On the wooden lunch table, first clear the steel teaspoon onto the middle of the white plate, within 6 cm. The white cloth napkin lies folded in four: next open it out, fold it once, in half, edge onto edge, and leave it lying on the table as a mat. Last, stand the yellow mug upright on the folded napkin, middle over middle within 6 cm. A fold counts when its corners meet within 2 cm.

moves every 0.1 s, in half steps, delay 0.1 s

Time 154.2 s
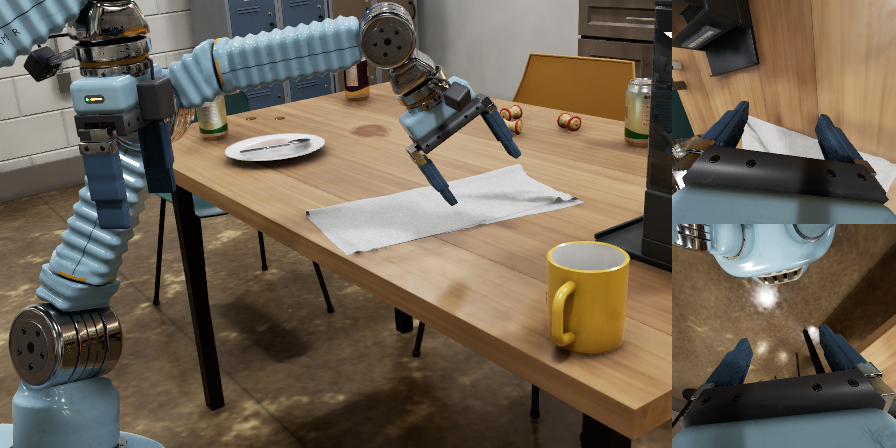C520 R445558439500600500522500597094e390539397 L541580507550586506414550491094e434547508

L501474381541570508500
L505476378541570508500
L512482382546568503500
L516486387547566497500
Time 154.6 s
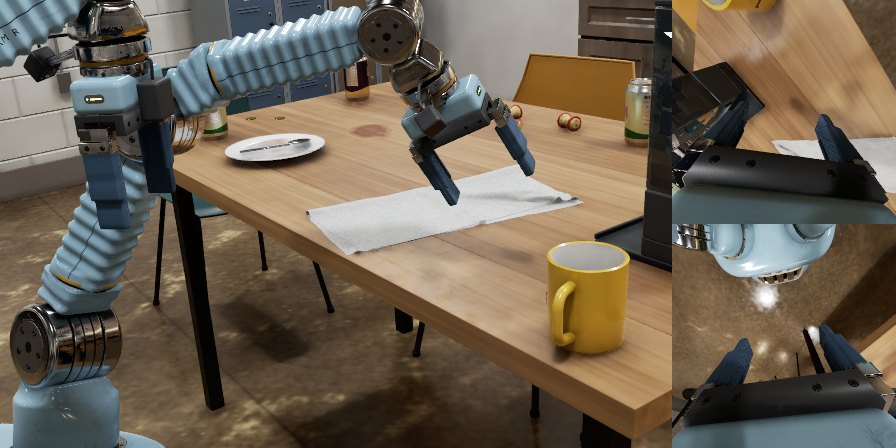C520 R445558439500600500522500597094e390539397 L541575484549587508421540546094e438550498

L520492389548568494500
L524498389549568492500
L526502390550568490500
L525502396548562491500
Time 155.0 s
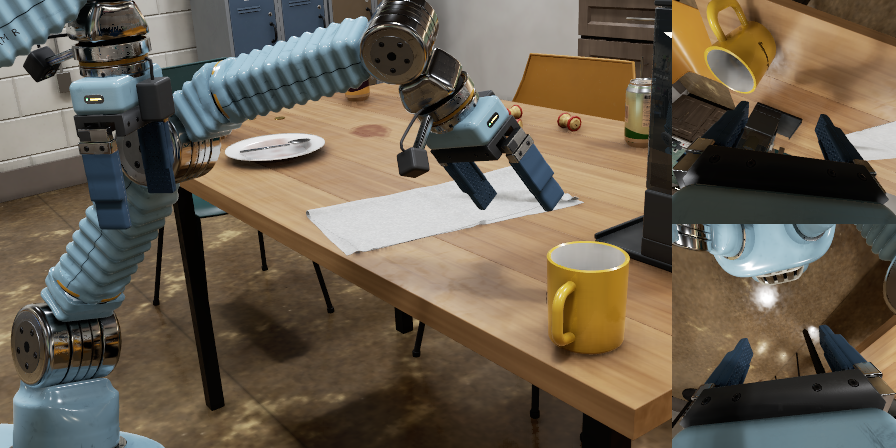C520 R445558438500600500522500597094e389539397 L545574462555582512452519586094e444554485

L515498433531540493500
L506498471
L499496497501504498500
hold
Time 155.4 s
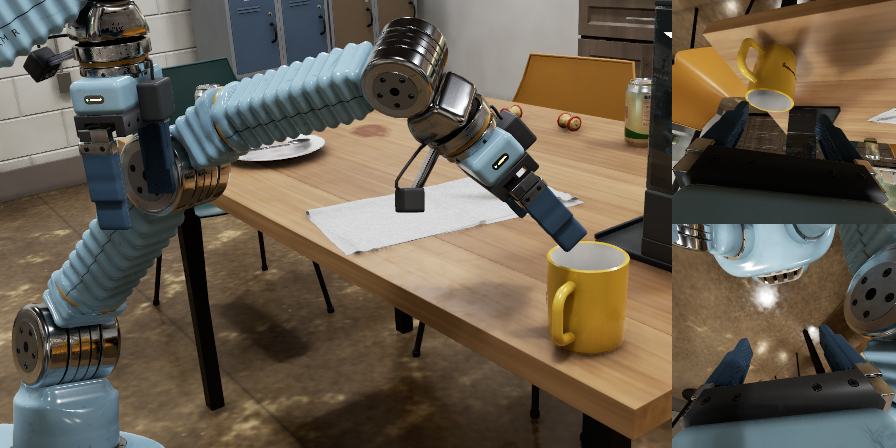C520 R445558438500600500522500597094e389539397 L548575447563577513480500598094e446559476

hold
hold
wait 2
L498496504
hold
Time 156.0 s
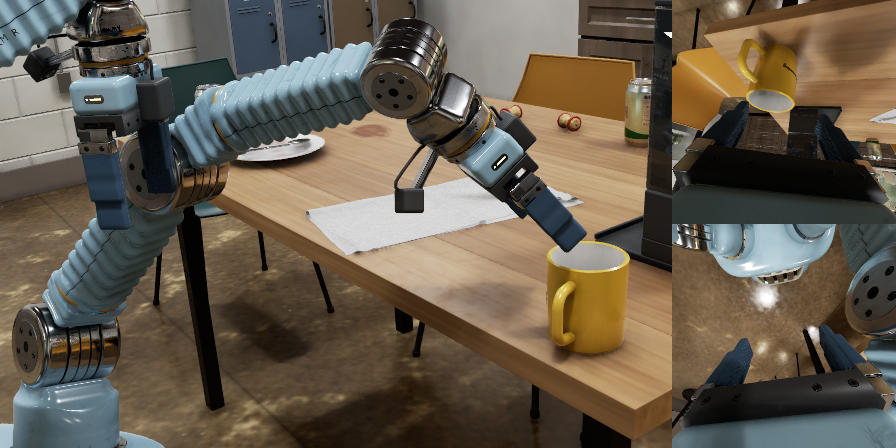C520 R445558438500600500522500597094e389539397 L548575447563577512481500598094e446558477

L498498504
hold
hold
L497496501
L507506495
